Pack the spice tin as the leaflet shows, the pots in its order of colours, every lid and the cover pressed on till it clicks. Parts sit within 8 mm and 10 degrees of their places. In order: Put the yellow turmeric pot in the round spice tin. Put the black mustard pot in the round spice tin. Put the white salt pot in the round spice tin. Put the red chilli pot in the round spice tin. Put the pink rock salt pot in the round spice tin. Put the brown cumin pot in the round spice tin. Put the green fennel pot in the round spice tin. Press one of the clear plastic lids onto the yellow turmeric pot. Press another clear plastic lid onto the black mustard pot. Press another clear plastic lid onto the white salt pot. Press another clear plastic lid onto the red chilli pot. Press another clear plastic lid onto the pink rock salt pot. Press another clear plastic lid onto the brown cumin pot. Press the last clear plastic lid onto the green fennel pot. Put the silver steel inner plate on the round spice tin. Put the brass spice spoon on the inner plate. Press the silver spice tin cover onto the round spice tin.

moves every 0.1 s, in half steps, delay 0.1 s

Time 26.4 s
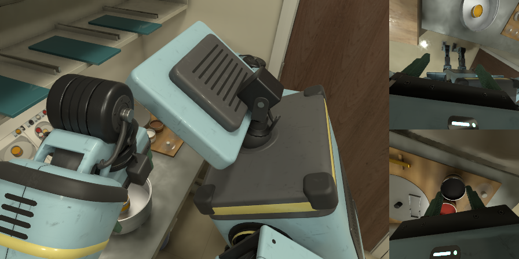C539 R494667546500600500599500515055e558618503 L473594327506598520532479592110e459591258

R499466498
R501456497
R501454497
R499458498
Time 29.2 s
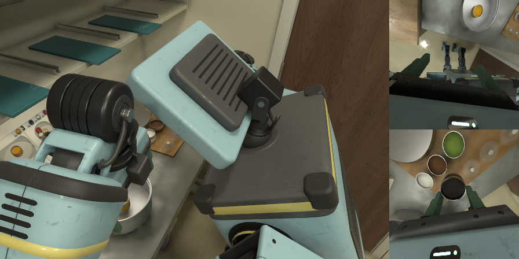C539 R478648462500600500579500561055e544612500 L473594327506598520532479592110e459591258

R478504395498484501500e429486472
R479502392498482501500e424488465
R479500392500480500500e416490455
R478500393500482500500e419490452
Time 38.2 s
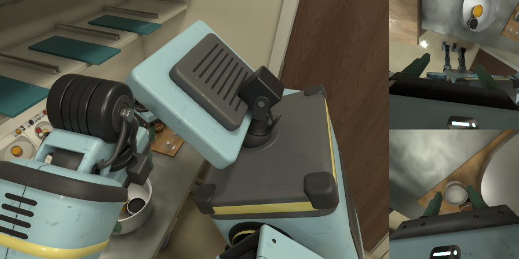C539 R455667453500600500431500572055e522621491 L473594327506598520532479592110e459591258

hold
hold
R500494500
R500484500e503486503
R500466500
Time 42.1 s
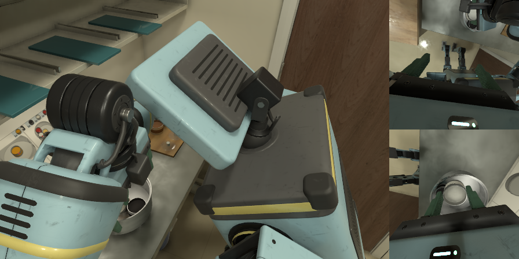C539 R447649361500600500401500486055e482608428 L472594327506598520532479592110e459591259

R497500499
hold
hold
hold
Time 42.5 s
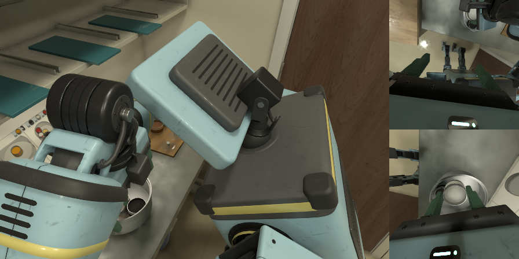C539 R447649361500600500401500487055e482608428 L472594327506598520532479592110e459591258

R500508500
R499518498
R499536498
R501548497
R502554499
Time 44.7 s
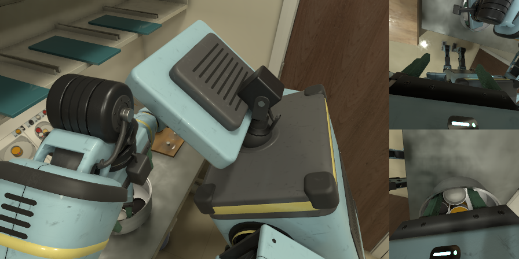C539 R447667361500600500401500487060e482618429 L472594327506598520532479592110e459591258

R500436504500500500512
R505434517500502500500
R509444539500508500500e508466538
R516466569500512500500
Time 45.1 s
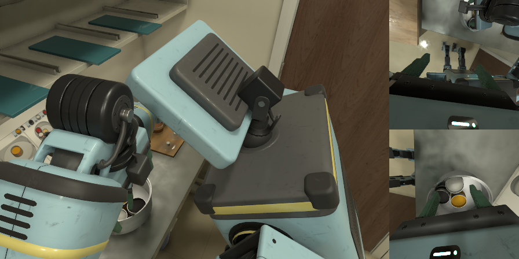C539 R448654363500600500401500488072e482612430 L472594327506598520532479592110e459591258

R520486595500514500500
R522496607500516500500
R524500606499516498500
R526504606499516498500e544502597
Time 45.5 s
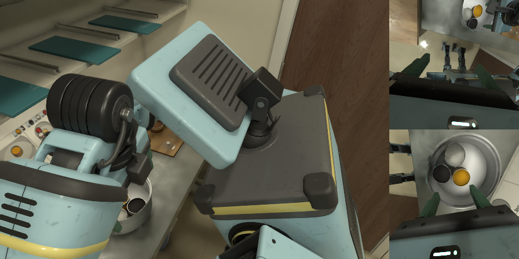C539 R452651383499600500400499499072e487610448 L472594327506598520532479592110e459591258

R526508606502518499500e549506593
R526506606502518499500e553510587
R526506606501518497500e558512583
R524502606500516500500e565506580
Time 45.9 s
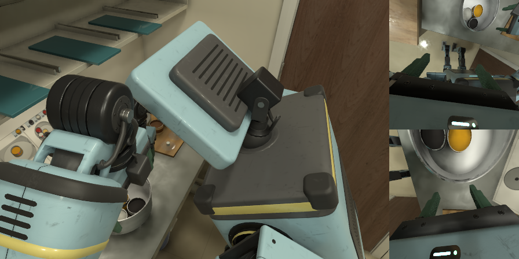C539 R458652406499600500401499512072e497612468 L472594327506598520532479592110e459592258

R526504606500516500500e566508571
R524502606500518500500e571508567
R521502608501518497500e573502560
R521502610501516497500
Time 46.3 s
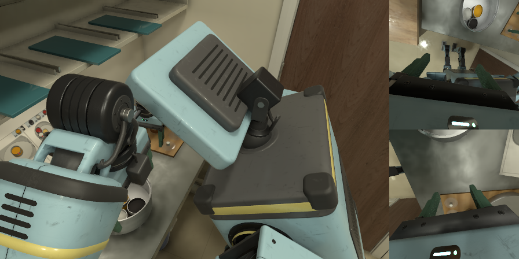C539 R464653432500600500403500526072e516614487 L473594327506598520532479592110e459591258

R521502610500516500500
R523504609500518500500
R522502607502518499500
R522504607502518499500
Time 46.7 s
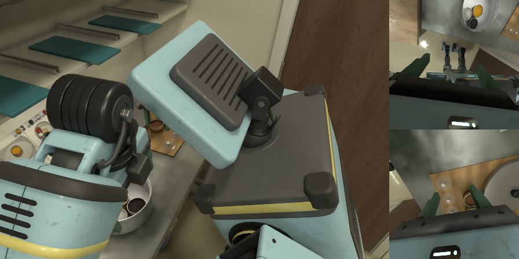C539 R468653453500600500407500537072e528615494 L473594327506598520532479592110e459591258

R522504607500516500500
R525504608500516500500e569500523
R526504610500518500500e565494518
R527504608502518499500e552500512
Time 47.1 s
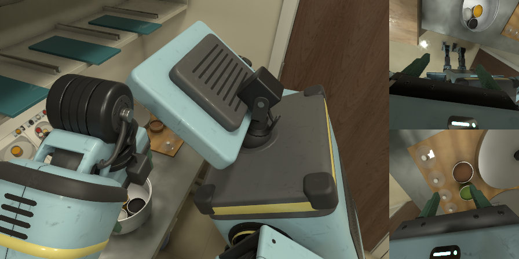C539 R473654476500600499412500548072e543616500 L472594327506598520532479592110e459591258

R526502606502516499500e547504510
R524504606500516500500e543506507
R524504606501518502500e536502505
R524504605503518501500e525500503
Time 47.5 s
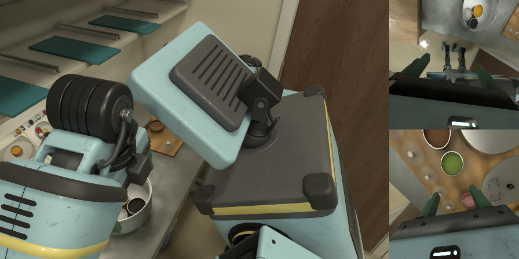C539 R479655499500600499419500559072e553617502 L472594327506598520532479592110e459592259

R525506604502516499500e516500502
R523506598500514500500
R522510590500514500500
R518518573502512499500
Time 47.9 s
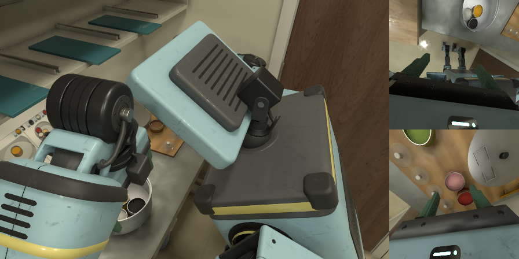C539 R484656521500600499427500568072e557617503 L472594327506598520532479592110e459591258

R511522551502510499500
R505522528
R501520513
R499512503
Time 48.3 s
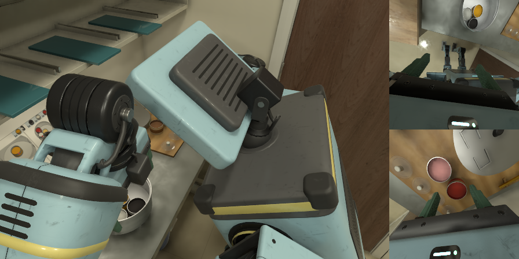C539 R486661530500600500431500572072e557618503 L472594327506598520532479592110e459591258

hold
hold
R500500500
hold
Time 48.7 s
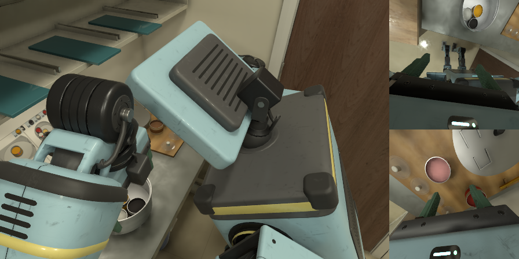C539 R486662530500600500431500572072e557619503 L472594327506598520532479592110e459591258

hold
hold
R497500510
R495502521
R493502537
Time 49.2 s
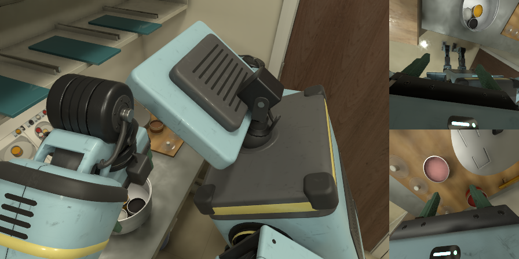C539 R486662532500600500431500572072e557619503 L473594327506598520532479592110e459591258

R492504550
R491502553
R493502548
R496500534
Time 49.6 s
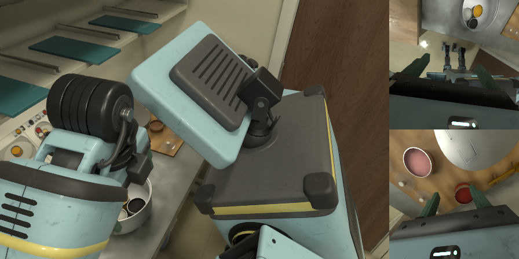C539 R484662542500600499431501572072e550618502 L472594327506598520532479592110e459591258

R497500520
R499500509
hold
R501500502
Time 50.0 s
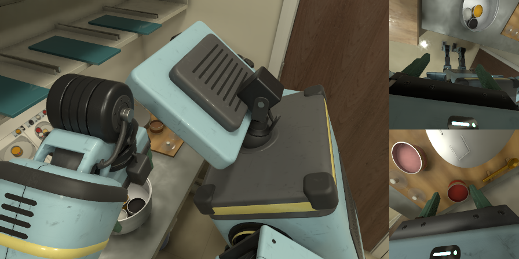C539 R484662546500600500430500572072e545618501 L472594327506598520532479592110e459591258

R501500502500502500500
hold
hold
R498504507
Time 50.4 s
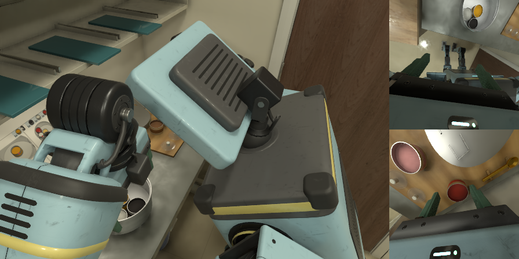C539 R484662546500600500431500572072e545618501 L472594327506598520532479592110e459591258

R498508511
R497516510
R498520507
R500518504
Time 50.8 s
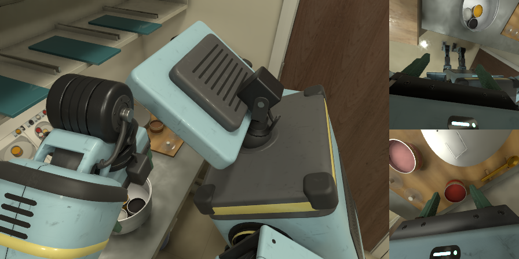C539 R483665548500600500431500572072e544618500 L472594327506598520532479592110e459591258

R501514502
R500508500
hold
hold
